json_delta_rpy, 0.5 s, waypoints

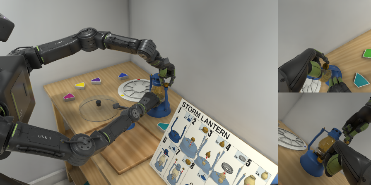R 622 213 68, 44 55 -72, 45 56 70, 0, tips 21 44 81, 17 48 124, 6 44 74, -10 40 66, -22 38 60. L 679 200 188, 0 0 -100, -82 -57 0, 1, tips 2 -34 124, 27 -57 125, 7 -44 73, -10 -41 65, -22 -40 59. Base. Camera 482 -962 870, 5 85 -53, 100 -7 -2

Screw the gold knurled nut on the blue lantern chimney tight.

{"right": {"position": {"x": 0.8, "y": -2.2, "z": -17.1}, "rotation": {"roll": -1.2, "pitch": 0.8, "yaw": -0.4}, "thumb": {"thumb_x": 0.0, "thumb_y": 0.1, "thumb_z": 0.0}, "index": {"index_x": 3.0, "index_y": -16.4, "index_z": -7.1}, "middle": {"middle_x": 0.0, "middle_y": 0.0, "middle_z": -0.1}, "ring": {"ring_x": -0.2, "ring_y": -0.8, "ring_z": 0.3}, "little": {"little_x": 0.3, "little_y": 0.6, "little_z": 0.4}}, "left": {"position": {"x": 1.8, "y": 1.4, "z": -1.5}, "grip": 0.17, "thumb": {"thumb_x": 11.0, "thumb_y": 9.9, "thumb_z": 0.1}, "index": {"index_x": -10.2, "index_y": -12.1, "index_z": 0.2}, "middle": {"middle_x": -0.1, "middle_y": -0.4, "middle_z": -0.6}, "ring": {"ring_x": 0.0, "ring_y": 0.0, "ring_z": -0.3}, "little": {"little_x": 0.2, "little_y": 0.0, "little_z": 0.1}}}
